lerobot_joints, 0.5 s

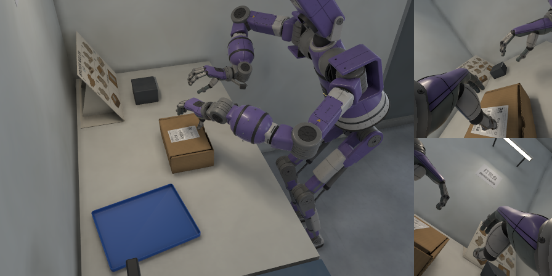R joints 119 57 -123 132 -31 -80 113, 555 -171 167, 82 1 -58, 58 4 82, 47, tips 15 16 124, 21 78 126, 4 78 126, -13 78 122. L joints 98 39 -68 89 92 -37 -22, 618 22 153, 22 -36 -91, -46 78 -42, 74, tips 16 1 124, 21 -88 126, 4 -88 126, -12 -89 122. Torso joints 382. Base. Camera 855 1210 1063, -19 -74 -64, -97 25 0
{"right_j1.pos": 118.6, "right_j2.pos": 57.3, "right_j3.pos": -122.7, "right_j4.pos": 131.5, "right_j5.pos": -31.2, "right_j6.pos": -79.6, "right_j7.pos": 113.3, "right_grip.pos": 49, "right_thumb_x.pos": 15.1, "right_thumb_y.pos": 16.1, "right_thumb_z.pos": 124.2, "right_index_x.pos": 21.2, "right_index_y.pos": 78.0, "right_index_z.pos": 125.7, "right_middle_x.pos": 4.4, "right_middle_y.pos": 78.1, "right_middle_z.pos": 125.5, "right_ring_x.pos": -12.8, "right_ring_y.pos": 78.2, "right_ring_z.pos": 121.9, "left_j1.pos": 98.3, "left_j2.pos": 39.1, "left_j3.pos": -68.1, "left_j4.pos": 89.2, "left_j5.pos": 92.4, "left_j6.pos": -37.5, "left_j7.pos": -22.0, "left_grip.pos": 77, "left_thumb_x.pos": 16.4, "left_thumb_y.pos": 0.9, "left_thumb_z.pos": 124.4, "left_index_x.pos": 21.0, "left_index_y.pos": -88.1, "left_index_z.pos": 125.8, "left_middle_x.pos": 4.0, "left_middle_y.pos": -88.0, "left_middle_z.pos": 125.9, "left_ring_x.pos": -12.5, "left_ring_y.pos": -88.5, "left_ring_z.pos": 121.6, "t1.pos": 381.9, "forward.pos": 0.0, "left.pos": 0.0, "turn_left.pos": 0.0}

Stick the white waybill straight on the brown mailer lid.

{"right_j1.pos": 120.4, "right_j2.pos": 64.9, "right_j3.pos": -121.3, "right_j4.pos": 134.1, "right_j5.pos": -31.3, "right_j6.pos": -73.6, "right_j7.pos": 111.8, "right_grip.pos": 100, "right_thumb_x.pos": 15.0, "right_thumb_y.pos": -12.1, "right_thumb_z.pos": 123.4, "right_index_x.pos": 21.2, "right_index_y.pos": 106.0, "right_index_z.pos": 124.0, "right_middle_x.pos": 4.3, "right_middle_y.pos": 106.6, "right_middle_z.pos": 125.6, "right_ring_x.pos": -12.8, "right_ring_y.pos": 103.8, "right_ring_z.pos": 122.1, "left_j1.pos": 99.5, "left_j2.pos": 49.3, "left_j3.pos": -57.9, "left_j4.pos": 86.8, "left_j5.pos": 107.1, "left_j6.pos": -50.5, "left_j7.pos": -35.0, "left_grip.pos": 100, "left_thumb_x.pos": 15.4, "left_thumb_y.pos": 11.9, "left_thumb_z.pos": 123.4, "left_index_x.pos": 21.0, "left_index_y.pos": -105.1, "left_index_z.pos": 124.8, "left_middle_x.pos": 4.0, "left_middle_y.pos": -106.3, "left_middle_z.pos": 125.8, "left_ring_x.pos": -12.5, "left_ring_y.pos": -106.5, "left_ring_z.pos": 121.6, "t1.pos": 381.7, "forward.pos": -0.1, "left.pos": 0.0, "turn_left.pos": 0.0}
